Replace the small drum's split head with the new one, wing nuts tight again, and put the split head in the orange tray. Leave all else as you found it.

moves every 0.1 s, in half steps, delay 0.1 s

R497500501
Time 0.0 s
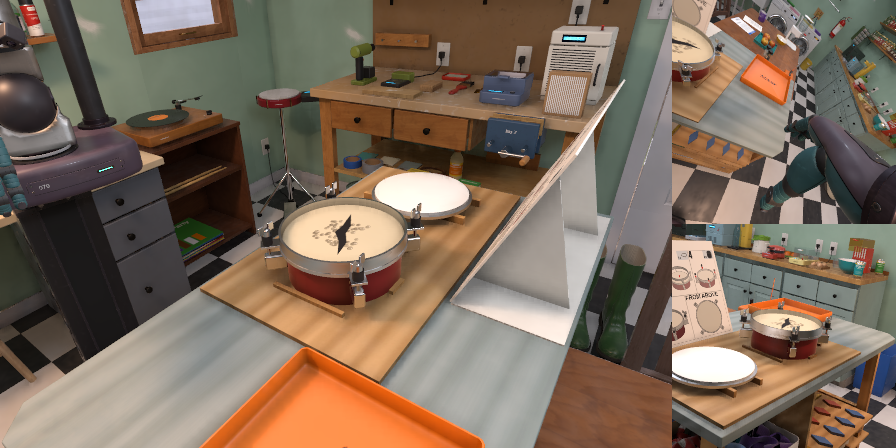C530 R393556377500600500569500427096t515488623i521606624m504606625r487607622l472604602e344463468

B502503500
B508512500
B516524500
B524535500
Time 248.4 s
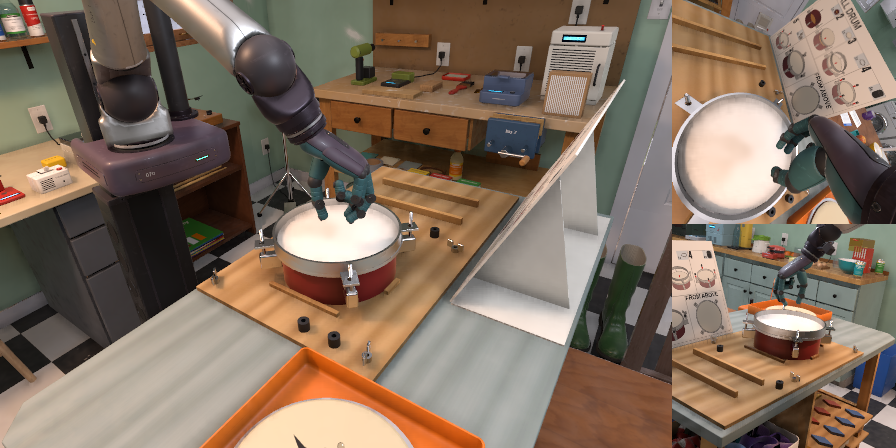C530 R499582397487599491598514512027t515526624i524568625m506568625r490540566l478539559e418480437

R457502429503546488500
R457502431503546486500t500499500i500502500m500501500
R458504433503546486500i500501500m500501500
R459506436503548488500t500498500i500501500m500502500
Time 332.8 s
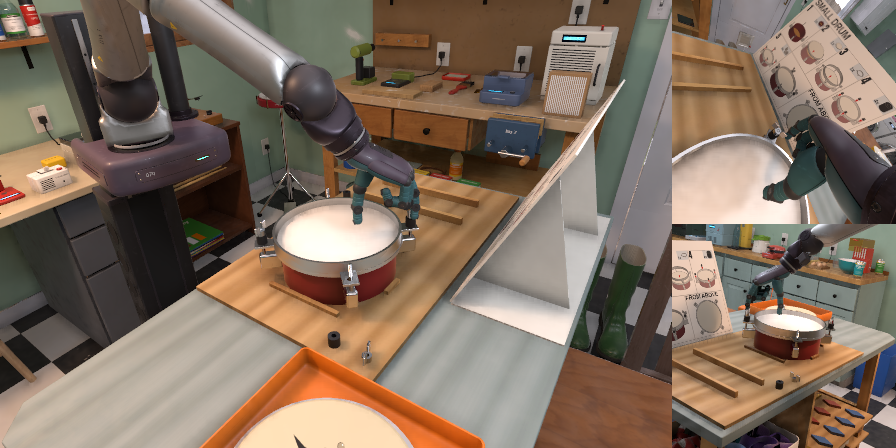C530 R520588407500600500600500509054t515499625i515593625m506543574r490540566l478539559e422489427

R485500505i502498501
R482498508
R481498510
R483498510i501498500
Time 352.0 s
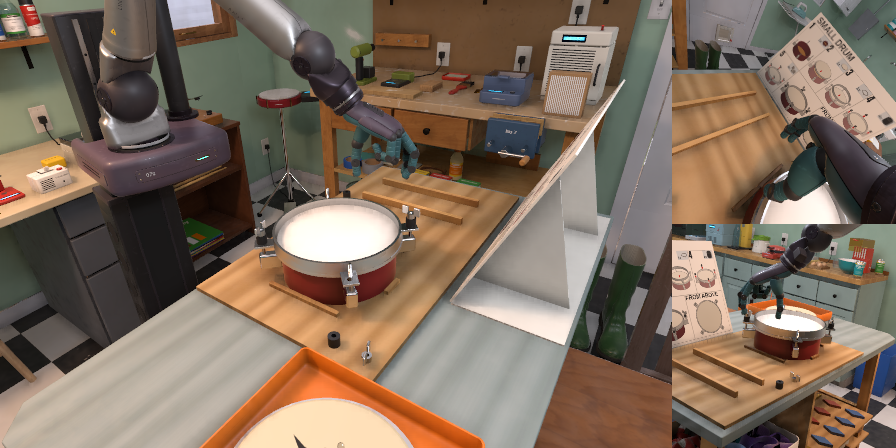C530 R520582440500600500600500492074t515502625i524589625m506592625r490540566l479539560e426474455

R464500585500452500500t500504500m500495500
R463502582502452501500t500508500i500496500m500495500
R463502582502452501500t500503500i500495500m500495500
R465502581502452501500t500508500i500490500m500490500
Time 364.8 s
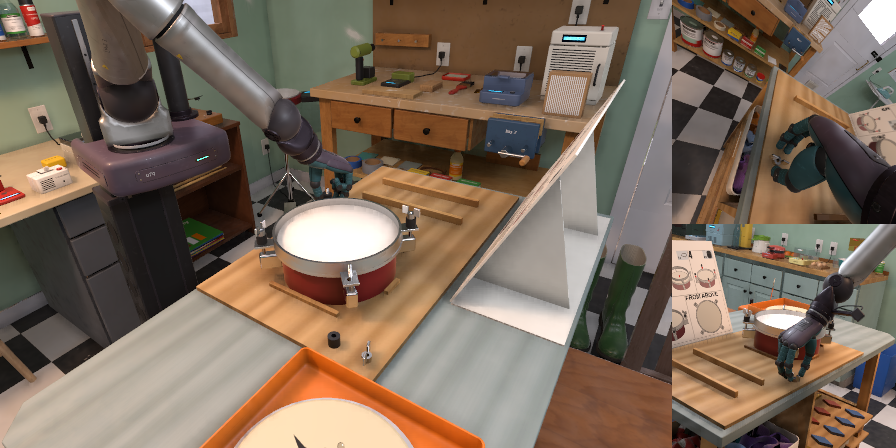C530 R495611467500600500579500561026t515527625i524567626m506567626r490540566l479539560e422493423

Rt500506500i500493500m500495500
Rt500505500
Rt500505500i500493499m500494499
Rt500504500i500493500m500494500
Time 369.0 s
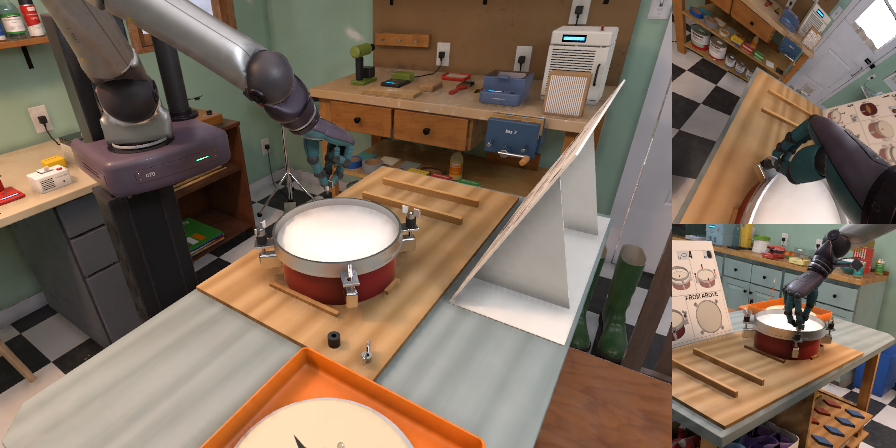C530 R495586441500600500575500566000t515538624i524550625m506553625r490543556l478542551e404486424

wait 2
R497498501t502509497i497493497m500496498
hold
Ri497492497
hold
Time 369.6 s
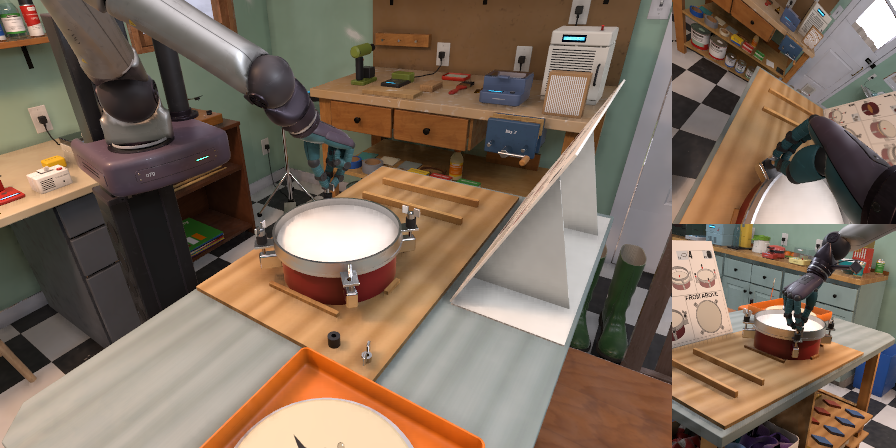C530 R495588441500600500575500566000t514539624i523550625m507553625r490543556l478542551e404486424

Rm499495498
hold
Ri499494497m500496498
R496498499t502500500i500505501m500495496
Rt501481503i500526504m499486479r500499502l500500501
Rt500467503i495545502m499487463r500497503
Rt498457500i495544498m499492456r500498508l501498505
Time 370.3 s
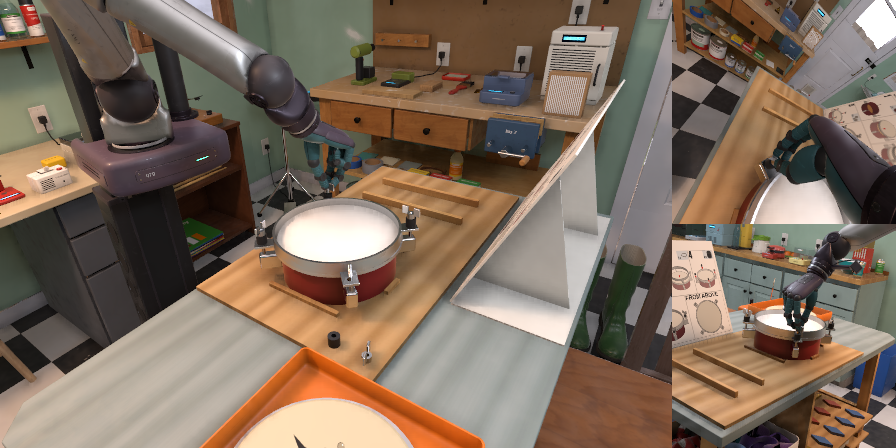C530 R496587441500600500575500566003t515536625i524558627m506551622r490543556l478542551e404486424

Rt501468497i494528495m501498470r500499505l501497507
R497498501t501479496i495514496m501501488r500500503l500499504
Rm501501496r500500502l500500502
Rm500502496l500500502
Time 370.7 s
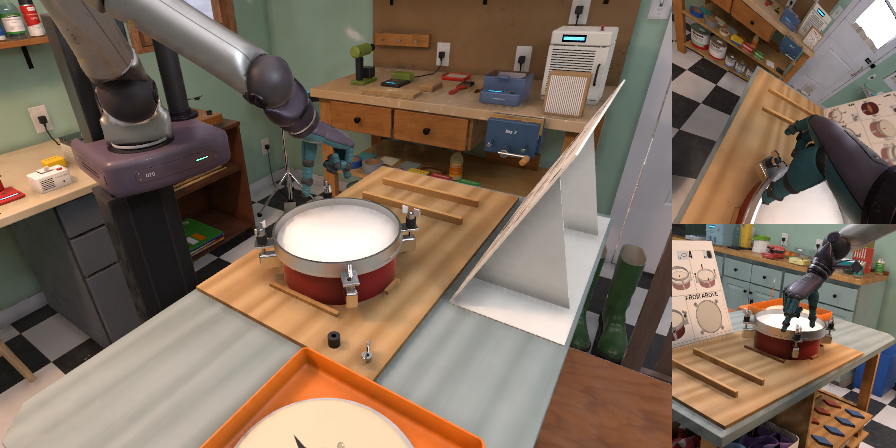C530 R495587440500600500575500566065t515493624i517603625m506542578r490541563l478539557e404486424

Rr500500502l501499503
R496498499t500508501i500493502r500500502
R495498496t500509501i500489501
R493498491t500508501i500492501
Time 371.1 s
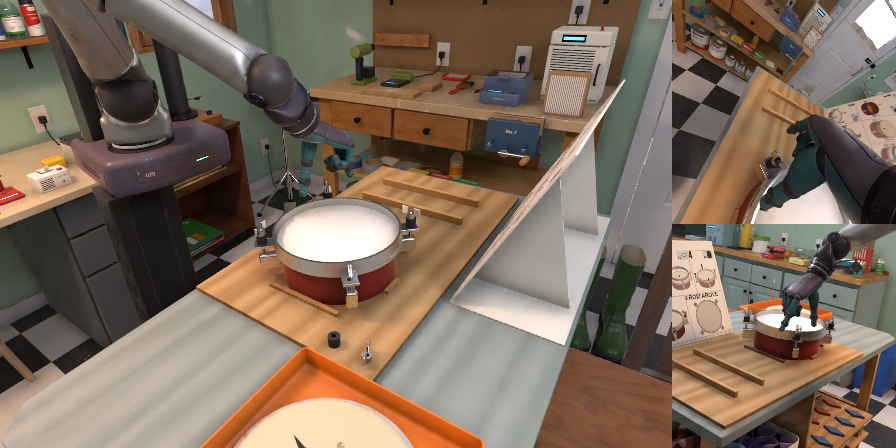C530 R495587441500600500575500566069t515490624i515604624m506544574r490541565l479539560e404486424

R491500490i500497500
R490500487t500507501i500495501m500500499l500500499
R490500487t500501500i500497500m501500500
R490498487t500506501i500493501m500500499r500500499
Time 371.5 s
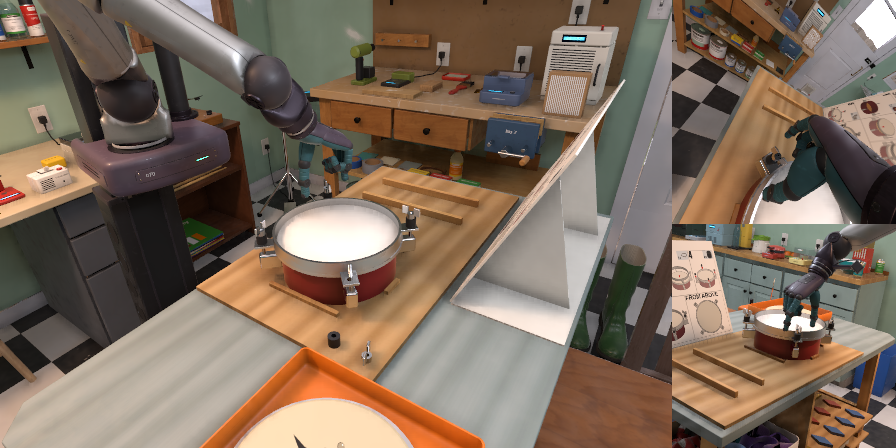C530 R494587439500600500575500566055t515499625i515595626m506544574r490541566l479539560e403487423

R490498487t500498499i500502499m500500501r500500501l500500501
R490500487r500500501l500500501
R492500488
R492500488
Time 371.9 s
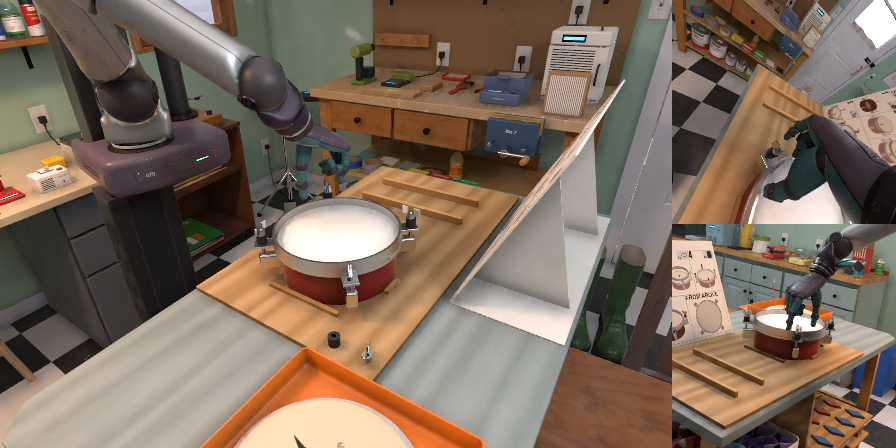C530 R493587437500600500575500566053t516500624i515593625m506544574r490541566l478539560e402487423

R492500488
R489500489
R487500490
R485500494
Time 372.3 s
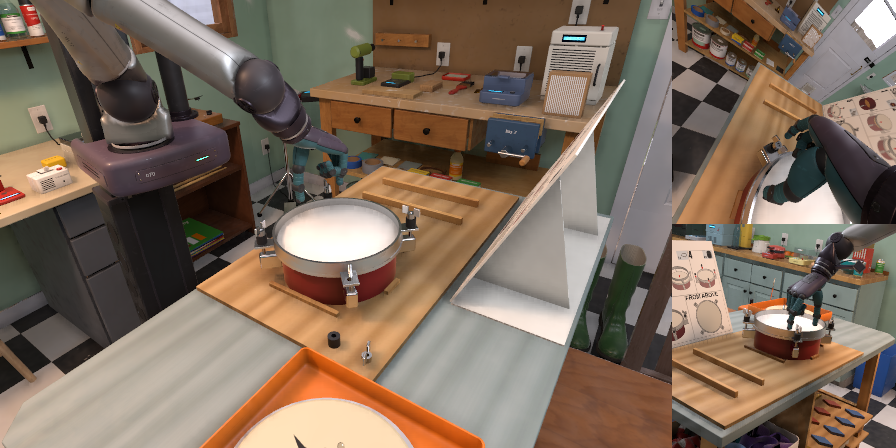C530 R492588435500600500575500566055t516499624i515594625m506544575r490541566l478539560e401487422

R484502496
R484502496
R487502495
R492500493
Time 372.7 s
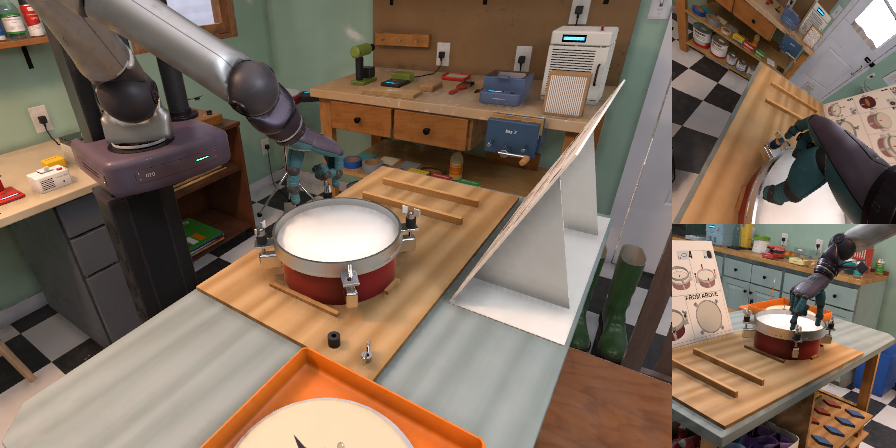C530 R490588433500600500575500566055t516499624i515594625m506544575r490541566l478539560e399487422

R497500490
R498498488i500500501
R497498486
R494498487
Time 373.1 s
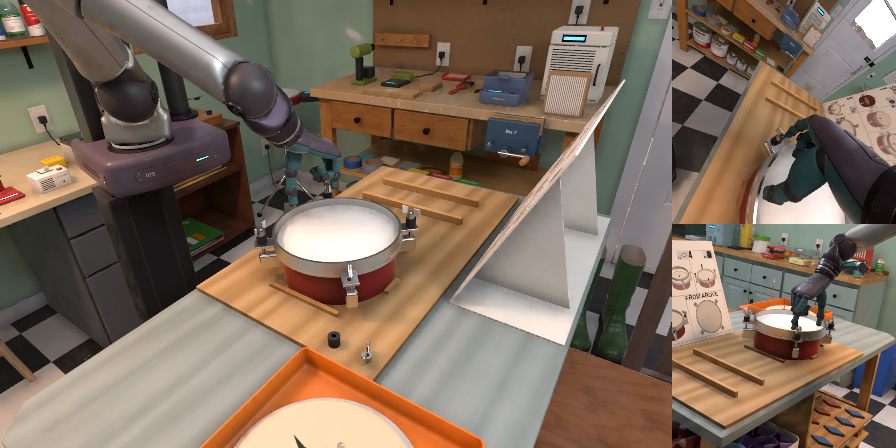C530 R489588432500600500575500566055t515499624i515595625m506544575r490541566l478539560e398488421

R490500487
R489500489
R485500490i500498500
R483500493i500496500
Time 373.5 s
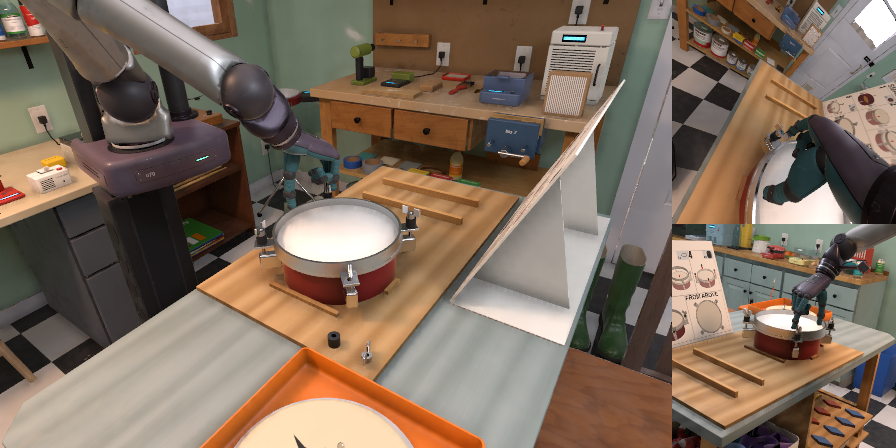C530 R488588430500600500575500566057t515499624i515598625m506544575r490541566l478539560e397488421

R480500496i500494500
R481498499i500493501
R481498503
R483498506i501494501
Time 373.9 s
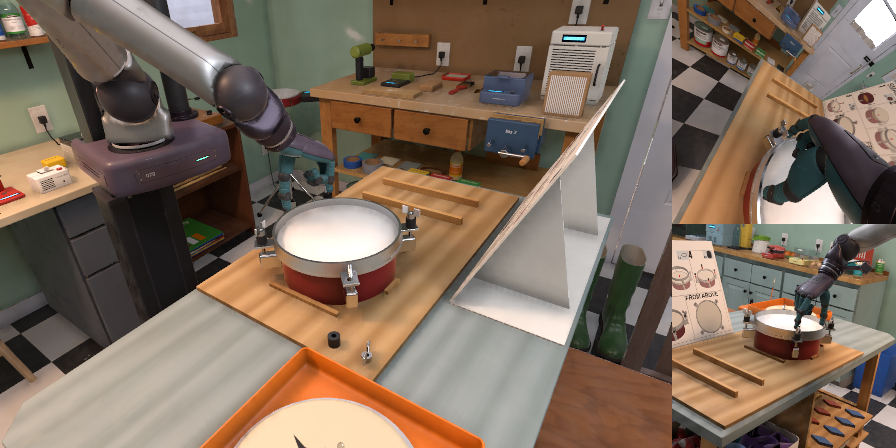C530 R486588429500600500575500566056t515499624i514597624m506544575r490541566l478539560e395488421

R482500508i501494501
R483500510
R485500511
R488500514i502498501
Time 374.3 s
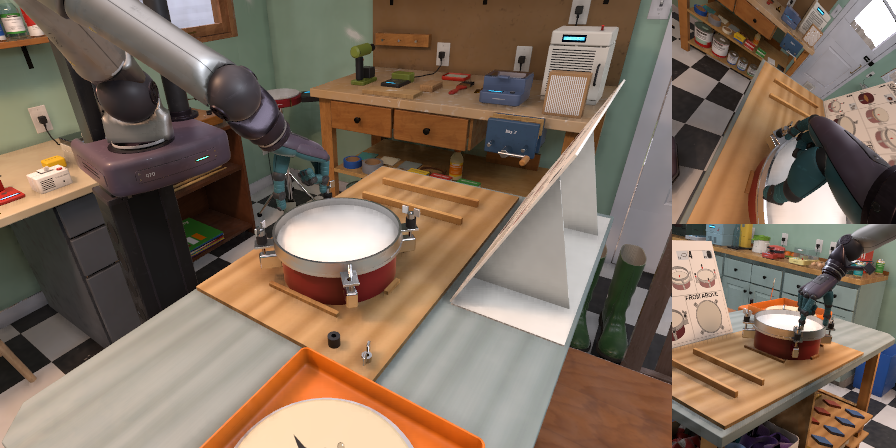C530 R484588429500600500576500566054t515499624i514592625m506544575r490541566l478539560e394487422

R490500515i502500501
R493500517
R495500517i502502500
R497498518
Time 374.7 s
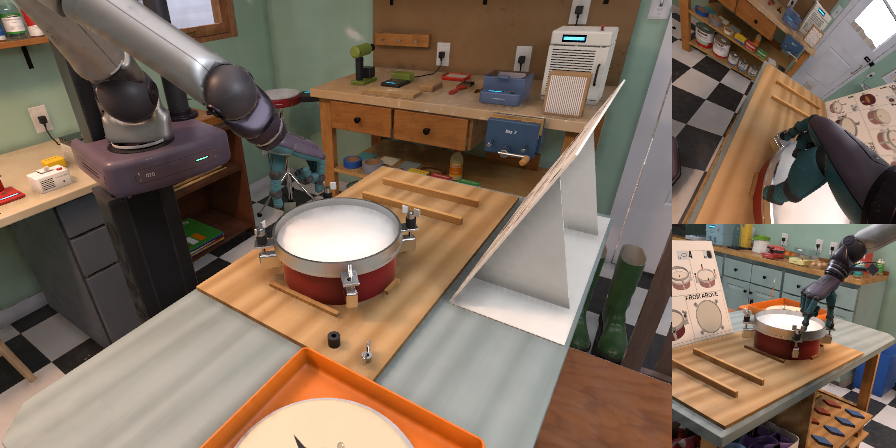C530 R482589431500600500575500566053t516499624i515591626m506544575r490541566l478539560e393486422

R499498519i501503499
R501498518i501504499
R505498515i501505499
R508498512i501506499
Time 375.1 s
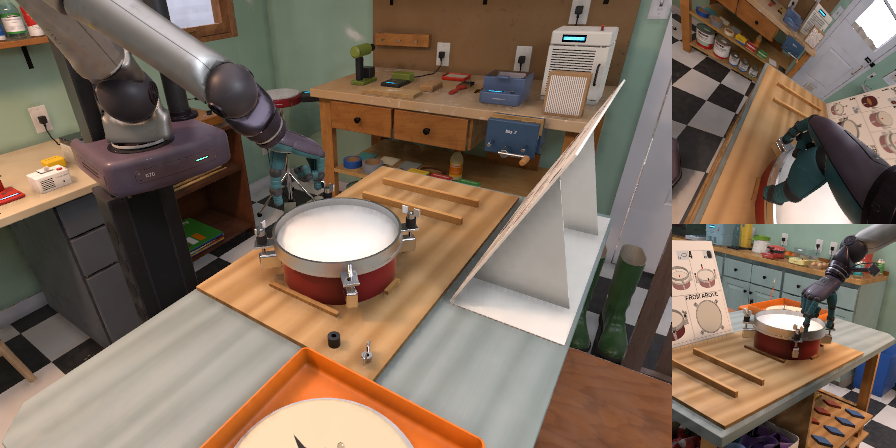C530 R482589434500600500575500566053t516499624i515590626m506544575r490541566l478539560e393486423

R509498510
R511500509i500506499
R512498507
R514498503i499507499
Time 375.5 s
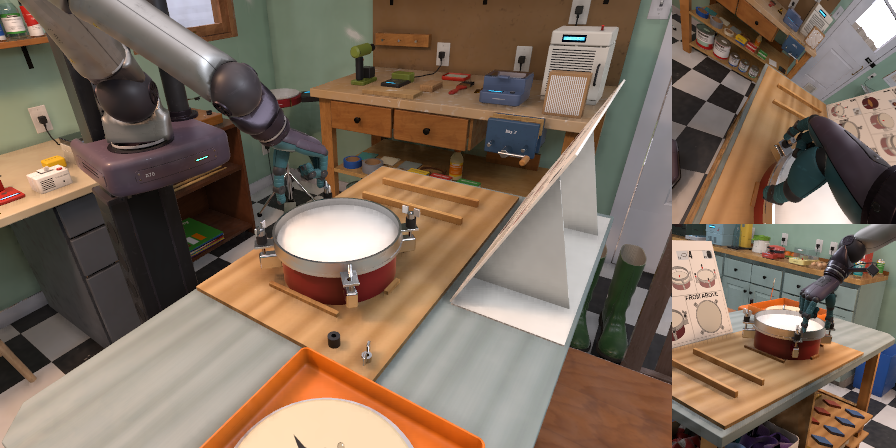C530 R484588435500600500575500566054t516499624i516591626m506544575r490541566l478539560e394485423

R513498499i499507499
R514500497
R513500494i499505499
R512500492i498505499
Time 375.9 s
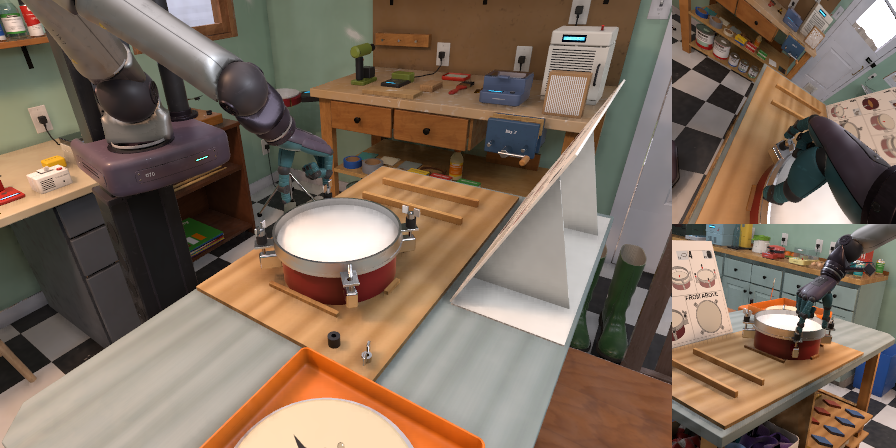C530 R486589436500600500575500566056t515499624i516595625m506544575r490541566l478539560e396486423

R512500487i498504499
R510500487
R508498486i498501499
R506498485
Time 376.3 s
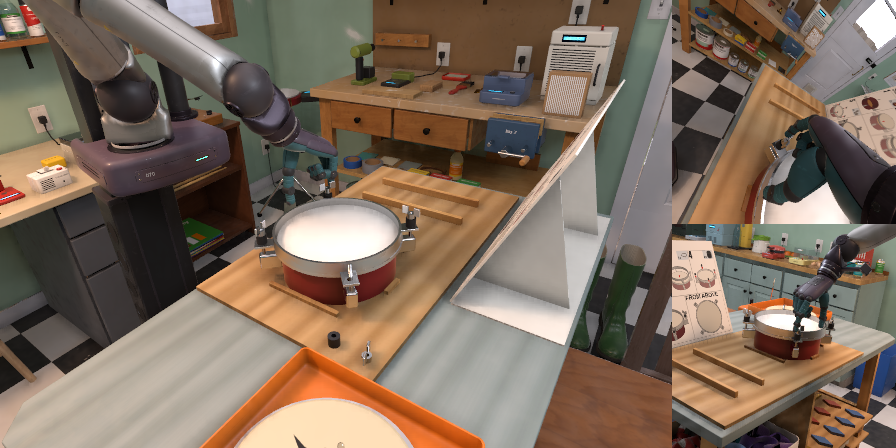C530 R488589435500600500575500566057t515499624i516598625m506544575r490541566l478539560e398487422

R504498484i497499500
R500498483i497497500
R498498484i497496501
R494498483i498495501
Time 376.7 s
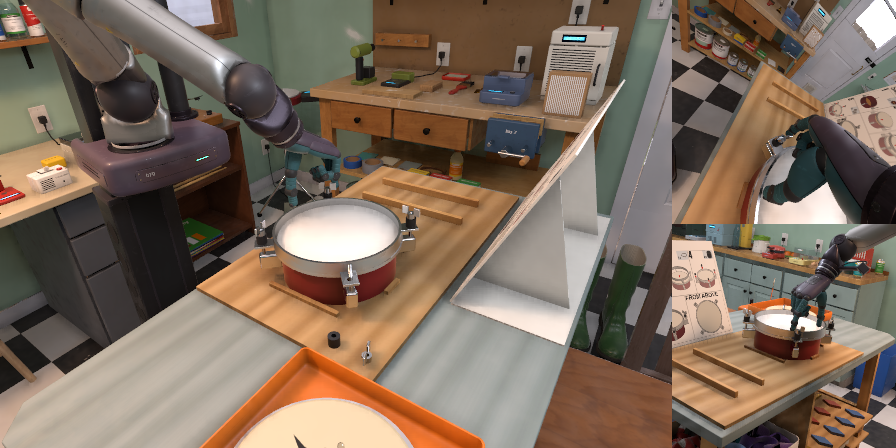C530 R489589432500600500575500566058t515499624i515599624m506544575r490541566l478539560e398488421

R491498484i499494501
R489500485
R486500486i500493501
R485500490i500493501
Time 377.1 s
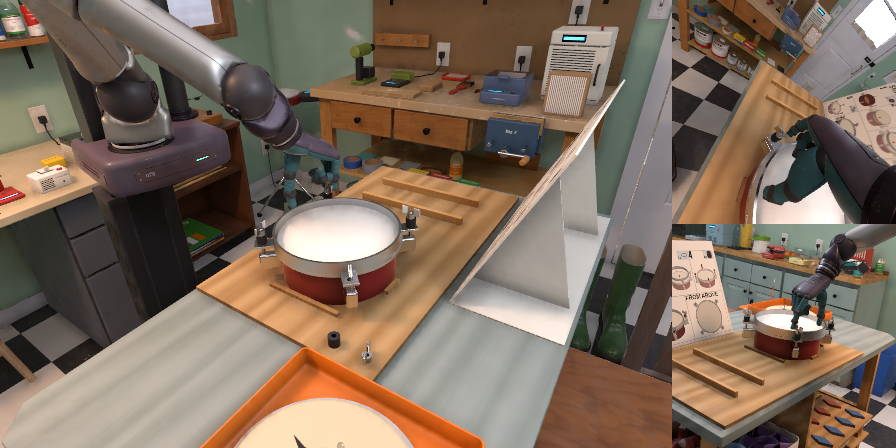C530 R489589430500600500575500566057t515499624i514597625m506544575r490541566l478539560e397488421

R481500493
R480500496i501493501
R478500500
R481500503i502495501
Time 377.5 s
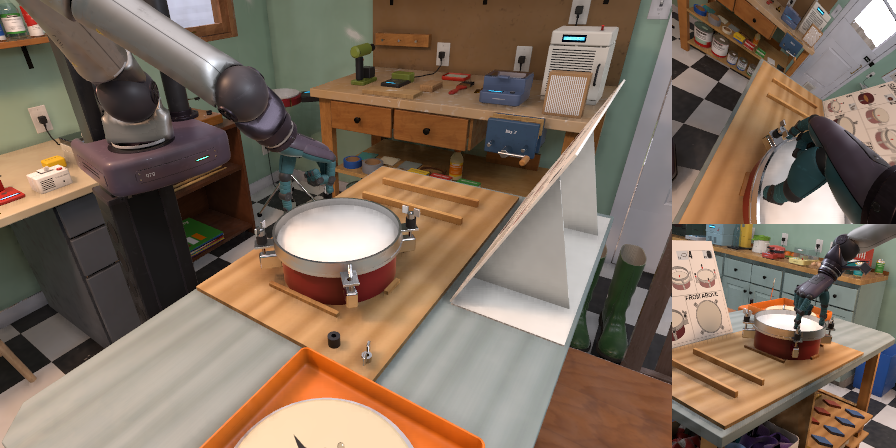C530 R487589429500600500575500566055t515499624i513595625m506544575r490541566l478539560e396488421

R483500504
R484500507i503497501
R485500511
R487500512i502499500
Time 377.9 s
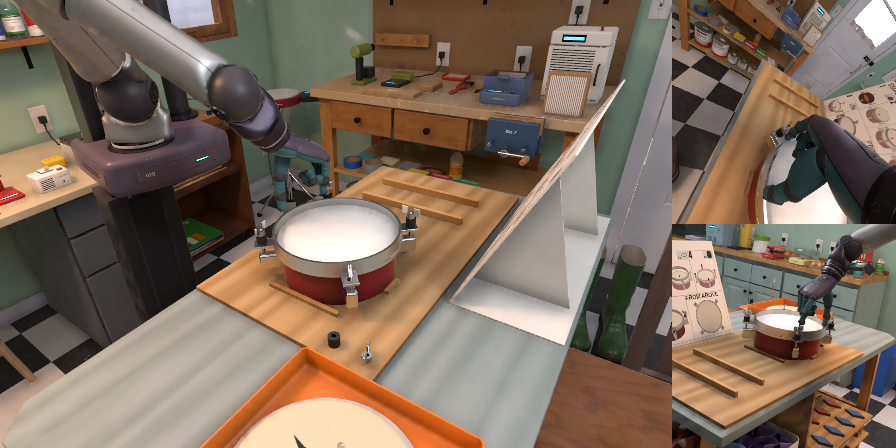C530 R484589429500600500575500566054t515499624i514592626m506544575r490541566l478539560e394487421

R488498514i502500500
R490498515i502501500
R491498516i502502500
R495500517i501503500
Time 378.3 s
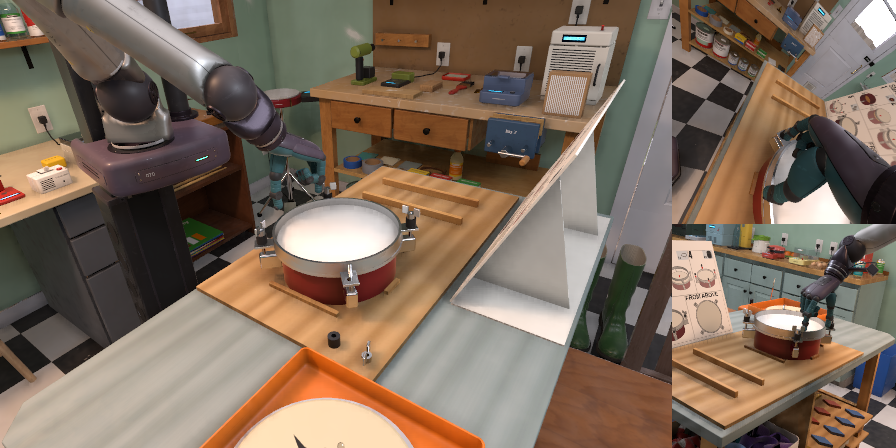C530 R482589431500600500575500566053t516499624i515590626m506544575r490541566l478539560e393486422

R500500517
R503500519i500504500
R506500517i500504500
R507498516
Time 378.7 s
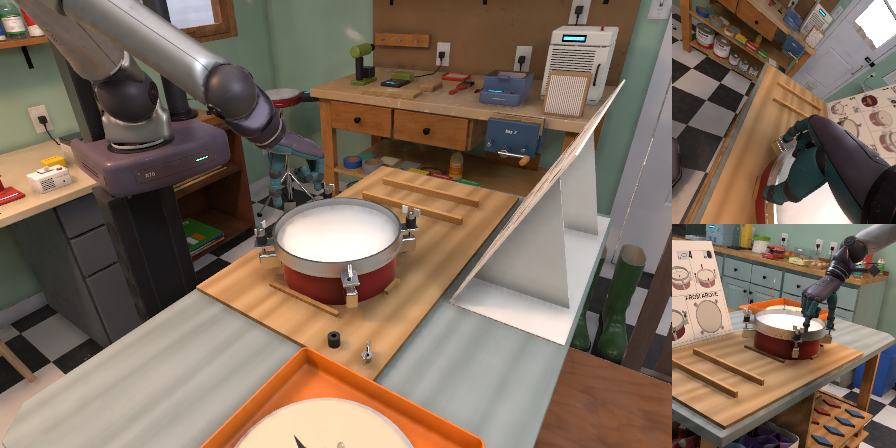C530 R482589433500600500575500566054t516499624i516592626m506544575r490541566l478539560e393486423

R509498510i500504499
R511498509
R513498505i500506498
R516498504i500508498
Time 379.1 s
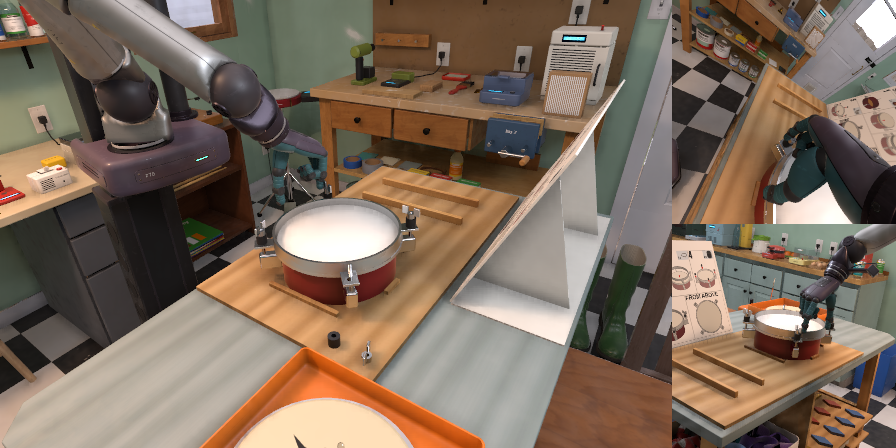C530 R483589435500600500575500566053t515499624i515590626m506544575r490541566l478539560e394486423

R516500502
R515498500i500509499
R515498495i499507499
R512498492
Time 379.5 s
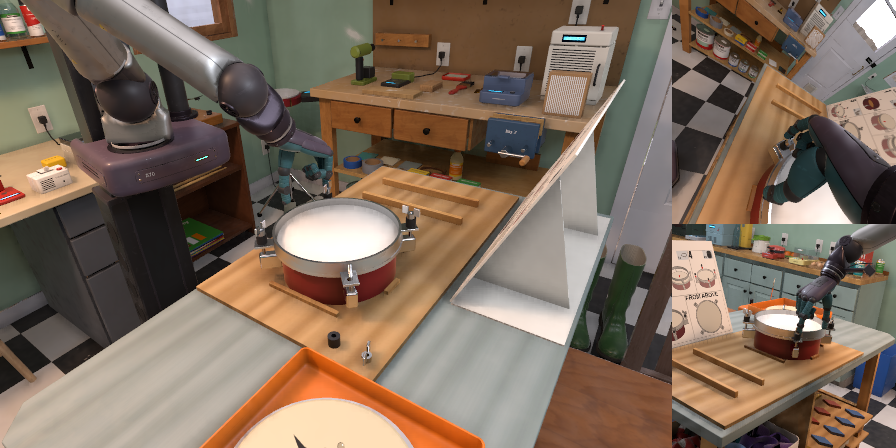C530 R486589436500600500575500566056t515499624i516595625m506544575r490541566l478539560e396486423

R511498489i498503499
R509498489i498502499
R508498486i498501499
R507500483i497500500
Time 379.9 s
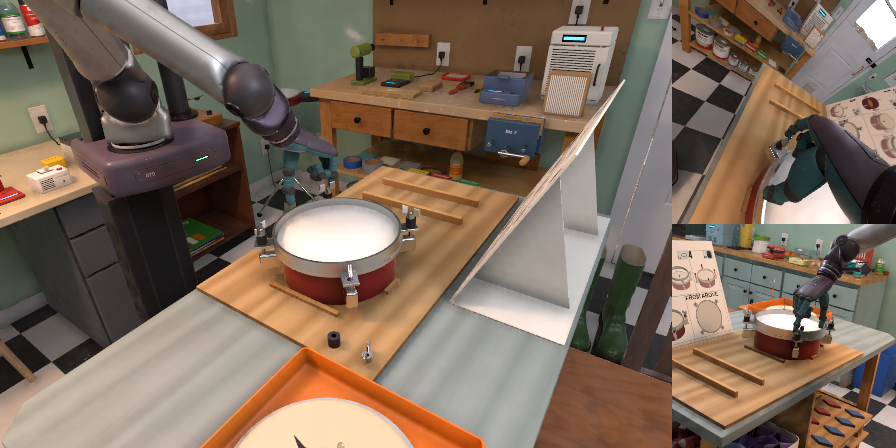C530 R488589435500600500575500566057t515499624i516598625m506544575r490541566l478539560e398487422

R505500483i497499500
R502500484i497497500
R499498482i498496500
R496498483i498495501
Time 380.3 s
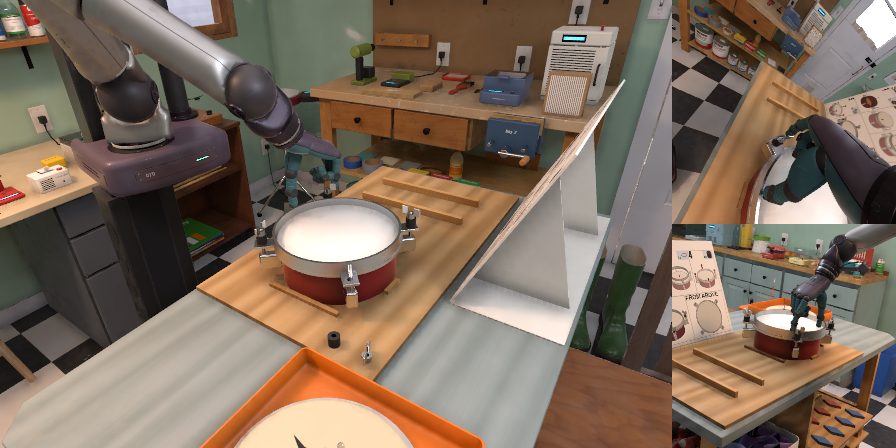C530 R489589433500600500575500566057t515499624i515599624m506544575r490541566l478539560e398488421

R493498484i499495501
Ri499494501
Ri500494501
Ri500493501
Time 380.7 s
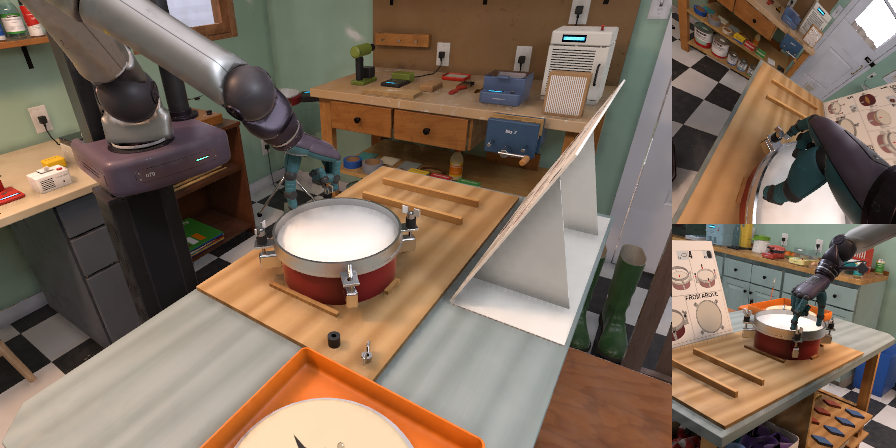C530 R489589430500600500575500566057t515499624i514598625m506544575r490541566l478539560e398489420

hold
Ri500493501
hold
Ri501494501
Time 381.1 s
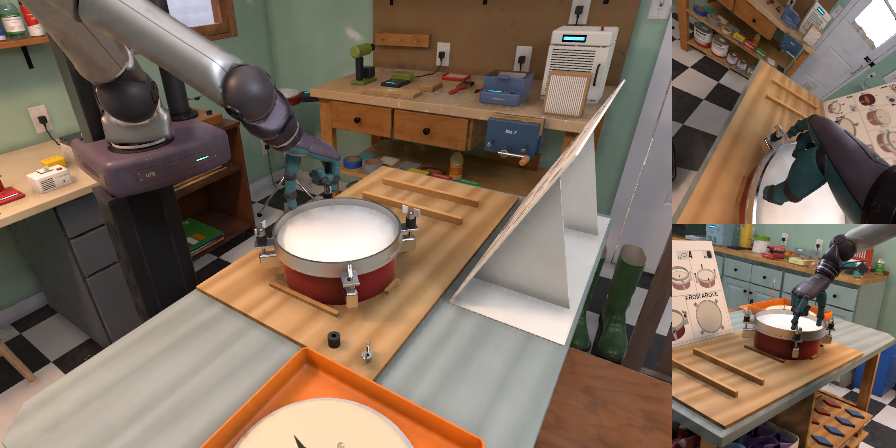C530 R489589430500600500575500566056t515499624i514595625m506544575r490541566l478539560e398489420

hold
Ri501495501
hold
hold
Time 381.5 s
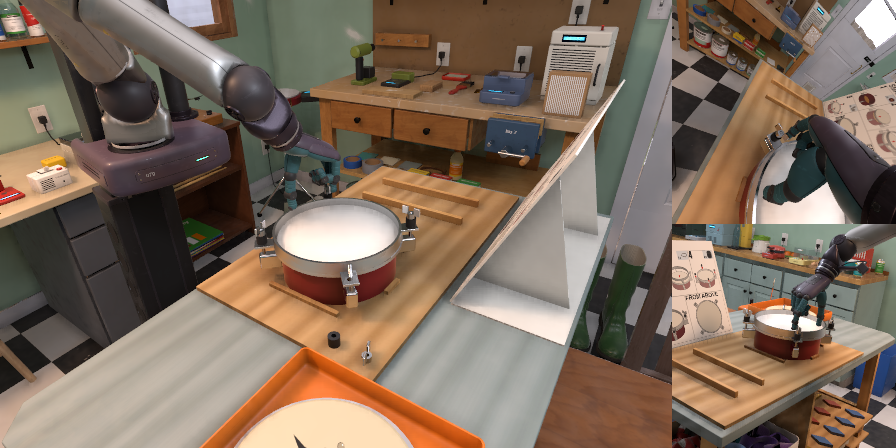C530 R489589430500600500575500566055t515499624i515594625m506544575r490541566l478539560e398489420

R494500498
R491500494i501496501
R489498491
R484498491
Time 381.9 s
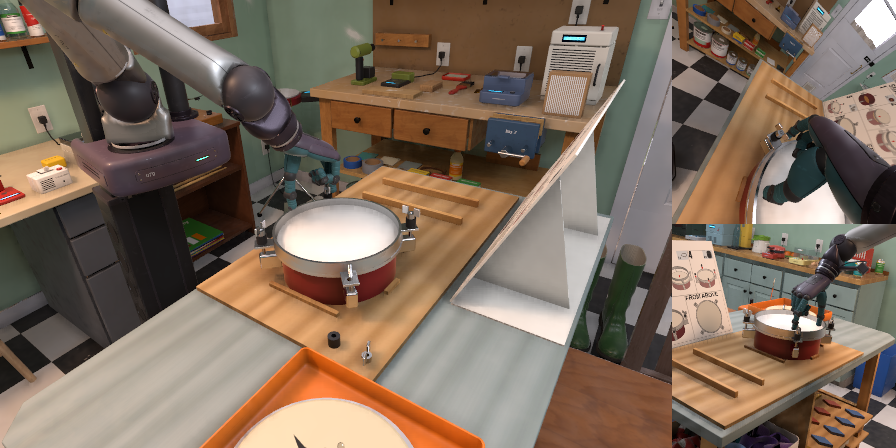C530 R489589430500600500575500566055t515499624i515594625m506544575r490541566l478539560e398488420

R481498493
R480500496
R479500498
R480500501
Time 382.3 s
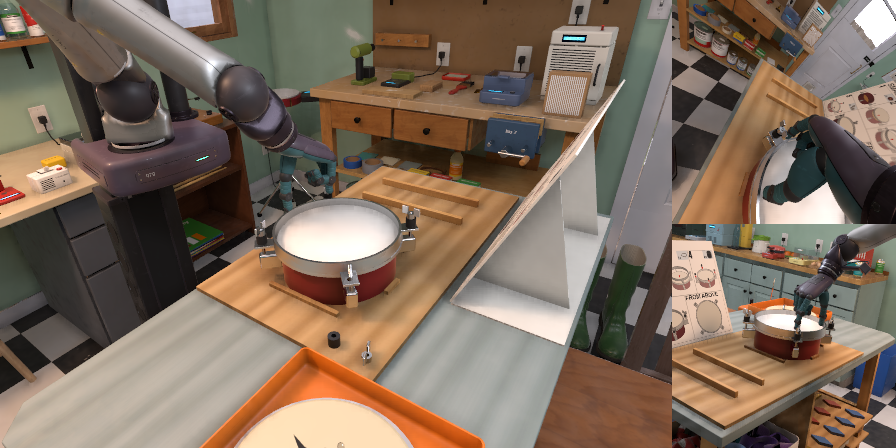C530 R487589429500600500575500566055t515499624i515594626m506544575r490541566l478539560e396488420

R481498503
R484498507
R485500509
R487500512i501499500
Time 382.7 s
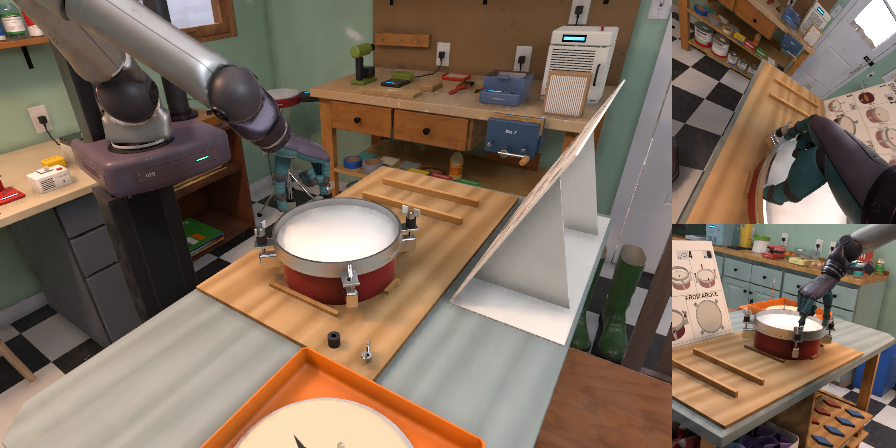C530 R484589429500600500575500566054t515499624i515592626m506544575r490541566l478539560e394488421

R488498514
R490498515i502501500
R493498517
R495498517i502503499
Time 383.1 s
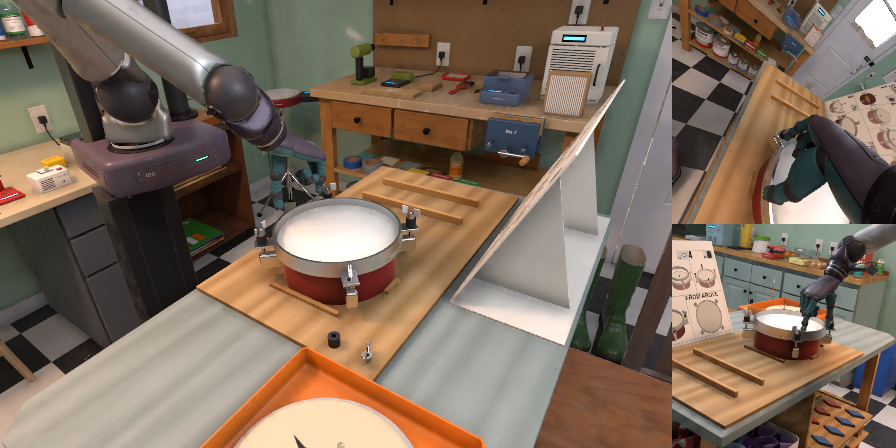C530 R483589431500600500576500566053t516499624i515591626m506544575r490541566l478539560e393487422

R498498516
R500500517i501504499
R502500516i501505500
R507500516
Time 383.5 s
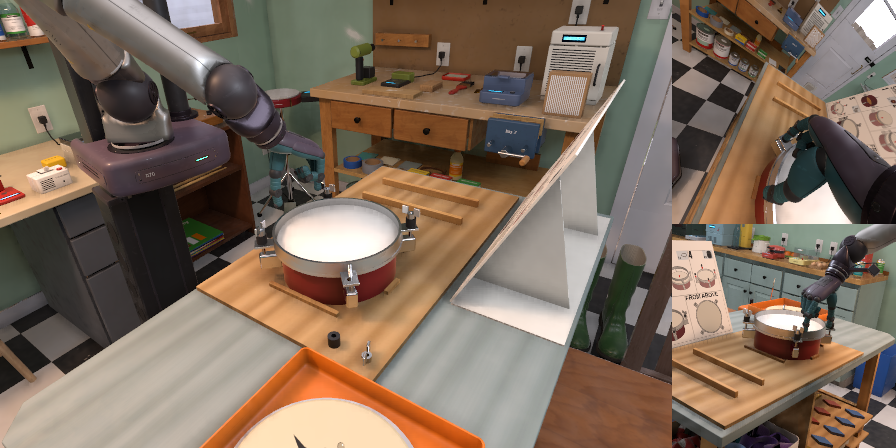C530 R482589433500600500575500566053t516499624i516591625m506544575r490541566l478539560e393486423

R510500513i500505500
R511500511
R512498507i500506499
R515498506
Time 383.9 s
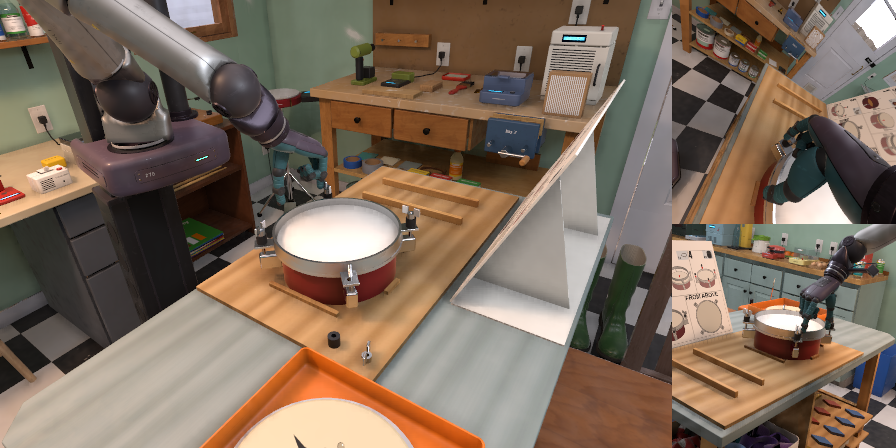C530 R484589435500600500575500566054t516499624i516592626m506544575r490541566l478539560e394486423

R516498502i500506498
R515498500i499507498
R515498495
R514498493i498505499
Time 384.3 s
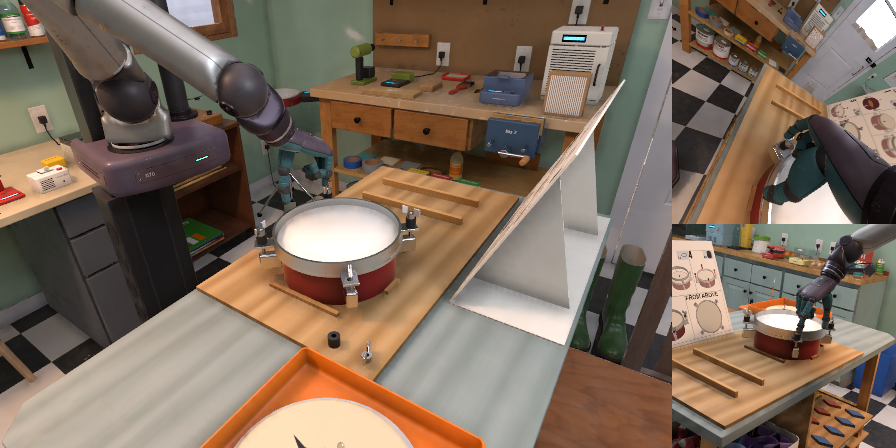C530 R486589436500600500575500566055t515499624i516594625m506544575r490541566l478539560e396486423

R513498490
R511500489
R508498486i498501499
R506498485i497500500
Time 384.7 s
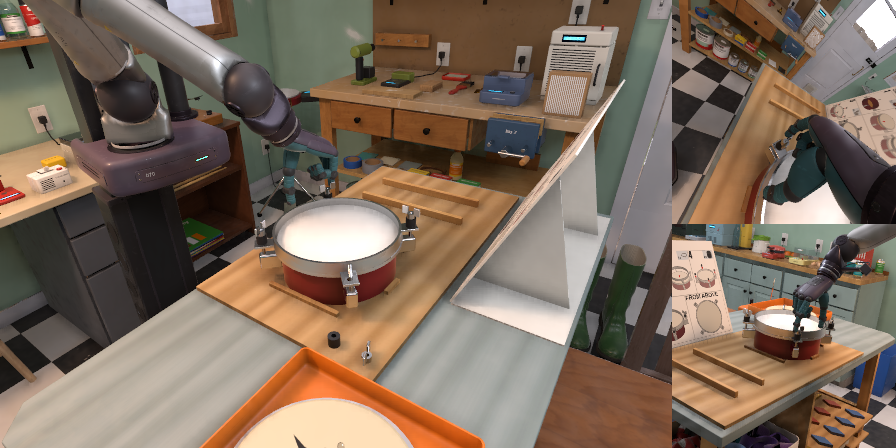C530 R488589435500600500575500566057t515499624i516598625m506544575r490541566l478539560e398487422

R504498484i497499500
R502500484i497498500
R500500483i498496500
R499498482i498496501
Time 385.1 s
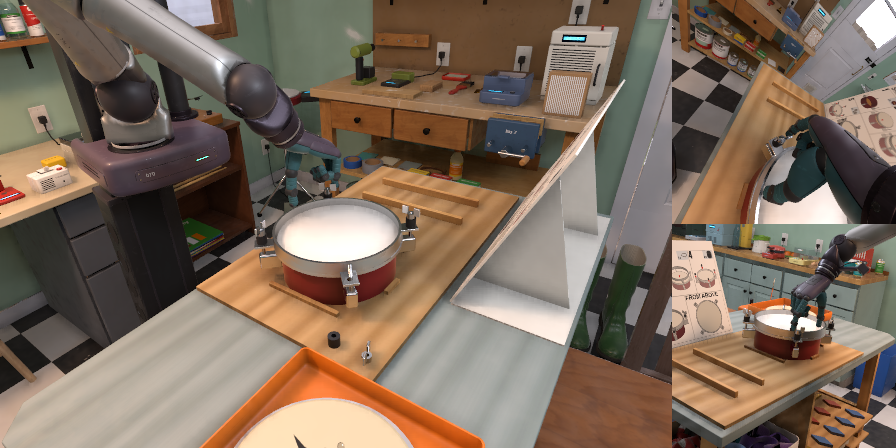C530 R489589433500600500575500566057t515499624i515599624m506544575r490541566l478539560e398488421

R493498484i499495501
R491498485
R488500487i500494501
R486500488i500494501
